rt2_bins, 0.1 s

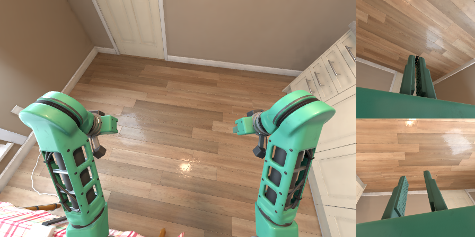R 427 -258 298, 26 -1 -97, 0 100 -1, 33. L 471 222 299, 26 0 -97, 0 100 0, 6. Base. Head -6 63. Camera 263 -6 763, 45 -4 -89, -10 -100 0

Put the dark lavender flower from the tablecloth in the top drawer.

0 128 128 128 128 128 128 174 128 128 128 128 128 128 247 125 115 121 128 128
